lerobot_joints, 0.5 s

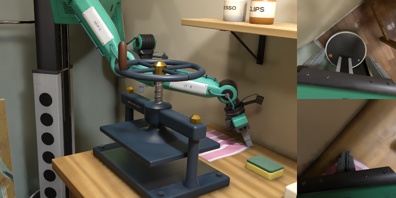R joints 35 9 -9 48 15 -56 -7, 770 -295 817, 44 5 -90, 12 -99 0, 2. L joints 2 13 -49 121 11 -112 53, 309 46 905, 0 0 -100, 0 -100 0, 110. Torso joints 829. Camera 648 -1525 1306, -19 94 -27, 98 21 3
{"right_j1.pos": 34.9, "right_j2.pos": 8.5, "right_j3.pos": -8.7, "right_j4.pos": 47.8, "right_j5.pos": 15.5, "right_j6.pos": -55.6, "right_j7.pos": -7.3, "right_grip.pos": 2, "left_j1.pos": 1.7, "left_j2.pos": 13.1, "left_j3.pos": -48.9, "left_j4.pos": 120.7, "left_j5.pos": 10.6, "left_j6.pos": -111.6, "left_j7.pos": 53.4, "left_grip.pos": 100, "t1.pos": 828.9}

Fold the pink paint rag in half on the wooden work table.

{"right_j1.pos": 30.6, "right_j2.pos": 9.0, "right_j3.pos": -9.7, "right_j4.pos": 59.3, "right_j5.pos": 13.6, "right_j6.pos": -61.7, "right_j7.pos": -5.2, "right_grip.pos": 1, "left_j1.pos": 1.7, "left_j2.pos": 13.1, "left_j3.pos": -49.0, "left_j4.pos": 120.9, "left_j5.pos": 10.5, "left_j6.pos": -111.7, "left_j7.pos": 53.5, "left_grip.pos": 100, "t1.pos": 828.8}
